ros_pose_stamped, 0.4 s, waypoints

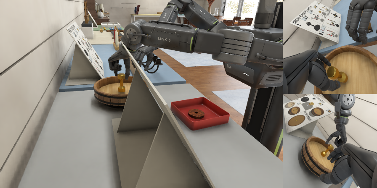R 550 -90 108, 27 21 -94, 74 58 34, 40, tips 13 13 105, 18 65 105, 4 65 105, -10 65 102, -23 68 92. L 657 -5 108, 0 0 -100, -57 82 0, 29, tips 13 -11 105, 13 -68 105, 6 -36 60, -8 -35 52, -18 -33 48. Base. Camera 758 753 366, -22 -89 -41, -97 23 1
right_pose: {position: {x: 0.5498, y: -0.0900, z: 0.1080}, orientation: {x: 0.430, y: 0.886, z: 0.157, w: 0.077}}
right_gripper: {position: 0.0399}
right_thumb: {thumb_x: 0.0127, thumb_y: 0.0129, thumb_z: 0.1046}
right_index: {index_x: 0.0176, index_y: 0.0654, index_z: 0.1052}
right_middle: {middle_x: 0.0038, middle_y: 0.0654, middle_z: 0.1053}
right_ring: {ring_x: -0.0101, ring_y: 0.0654, ring_z: 0.1019}
right_little: {little_x: -0.0226, little_y: 0.0675, little_z: 0.0919}
left_pose: {position: {x: 0.6569, y: -0.0051, z: 0.1084}, orientation: {x: -0.299, y: 0.954, z: -0.001, w: 0.001}}
left_gripper: {position: 0.0290}
left_thumb: {thumb_x: 0.0132, thumb_y: -0.0106, thumb_z: 0.1046}
left_index: {index_x: 0.0126, index_y: -0.0681, index_z: 0.1054}
left_middle: {middle_x: 0.0056, middle_y: -0.0363, middle_z: 0.0600}
left_ring: {ring_x: -0.0084, ring_y: -0.0346, ring_z: 0.0523}
left_little: {little_x: -0.0181, little_y: -0.0332, little_z: 0.0475}
base: {forward: 0.0000, left: 0.0000, turn_left: 0.000}

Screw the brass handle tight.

right_pose: {position: {x: 0.5499, y: -0.0903, z: 0.1080}, orientation: {x: 0.430, y: 0.886, z: 0.156, w: 0.077}}
right_gripper: {position: 0.0400}
right_thumb: {thumb_x: 0.0128, thumb_y: 0.0129, thumb_z: 0.1046}
right_index: {index_x: 0.0173, index_y: 0.0655, index_z: 0.1047}
right_middle: {middle_x: 0.0038, middle_y: 0.0658, middle_z: 0.1057}
right_ring: {ring_x: -0.0101, ring_y: 0.0651, ring_z: 0.1019}
right_little: {little_x: -0.0227, little_y: 0.0675, little_z: 0.0919}
left_pose: {position: {x: 0.6569, y: -0.0051, z: 0.1064}, orientation: {x: -0.372, y: 0.928, z: 0.000, w: 0.000}}
left_gripper: {position: 0.0292}
left_thumb: {thumb_x: 0.0122, thumb_y: -0.0107, thumb_z: 0.1046}
left_index: {index_x: 0.0125, index_y: -0.0679, index_z: 0.1055}
left_middle: {middle_x: 0.0056, middle_y: -0.0367, middle_z: 0.0614}
left_ring: {ring_x: -0.0084, ring_y: -0.0346, ring_z: 0.0540}
left_little: {little_x: -0.0182, little_y: -0.0334, little_z: 0.0494}
base: {forward: 0.0001, left: -0.0002, turn_left: 0.000}
